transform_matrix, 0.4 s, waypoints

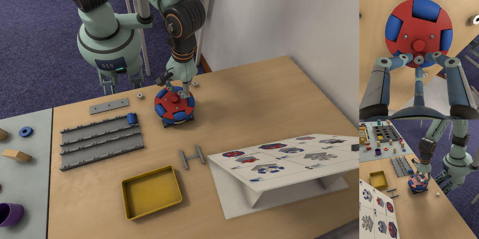R 406 299 101, 0 0 -100, -99 -14 0, 31, tips 0 -23 146, 20 11 147, -20 11 147. Base. Camera 791 215 572, -49 11 -86, 17 98 3
matrix: 0.140 -0.990 -0.004 0.406 -0.990 -0.140 -0.002 0.299 0.002 0.004 -1.000 0.101; gripper: 0.031; thumb: 0.000 -0.023 0.146; index: 0.020 0.011 0.147; middle: -0.020 0.011 0.147
base: 0.000 0.000 0.000

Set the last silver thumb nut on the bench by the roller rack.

matrix: 0.136 -0.991 -0.005 0.406 -0.991 -0.136 -0.003 0.299 0.002 0.005 -1.000 0.093; gripper: 0.006; thumb: 0.000 -0.017 0.147; index: 0.014 0.008 0.147; middle: -0.012 0.007 0.147
